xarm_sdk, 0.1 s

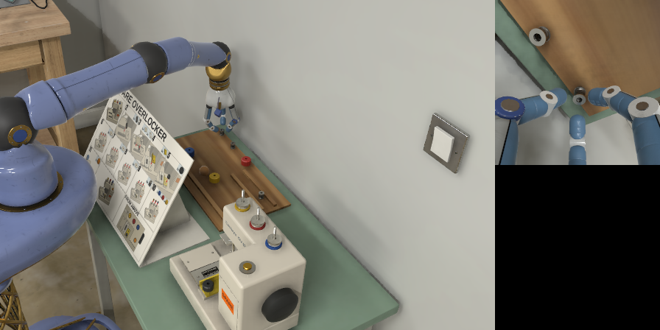R 718 84 43, 10 1 -100, -25 97 -1, 27, tips 0 -21 147, 19 11 146, -19 11 146. Base. Camera -288 -1024 1037, 57 56 -61, 72 -69 4
arm.set_servo_cartesian([717.8, 84.0, 43.0, -179.2, 5.7, -165.6])
arm.set_gripper_position(161)
arm.move_thumb(0.0, -21.5, 146.7)
arm.move_index(18.6, 10.7, 146.4)
arm.move_middle(-18.6, 10.6, 146.3)
base.move(0.0, 0.0, 0.0)

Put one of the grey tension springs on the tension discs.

arm.set_servo_cartesian([718.9, 84.8, 32.7, -179.2, 5.7, -165.5])
arm.set_gripper_position(162)
arm.move_index(18.1, 10.4, 146.1)
arm.move_middle(-18.7, 10.8, 146.8)
